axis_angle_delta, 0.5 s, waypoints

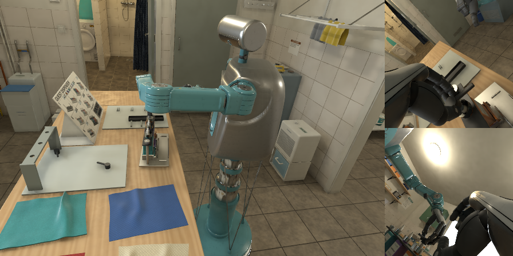R 331 -189 204, 40 84 -37, 16 33 93, 22, tips 17 21 106, 17 73 108, 6 44 74. L 463 -4 184, 0 0 -100, -21 98 0, 16, tips 16 -31 124, 23 -61 125, 7 -63 124. Base. Camera 143 1079 740, 7 -87 -49, -99 -13 8

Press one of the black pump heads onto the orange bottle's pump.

right position: 0.1 0.0 0.0; gripper: 2.2; thumb: 0.0 0.0 0.0; index: 0.0 0.0 0.0; middle: 0.0 0.0 0.0
left position: -0.1 0.0 -0.6; rotation: -0.23 -0.97 -0.06 0.2; gripper: 0.1; thumb: 0.3 -3.1 -1.3; index: -0.2 1.4 -0.5; middle: -0.1 1.7 -0.8
base: 0.0 0.0 0.0
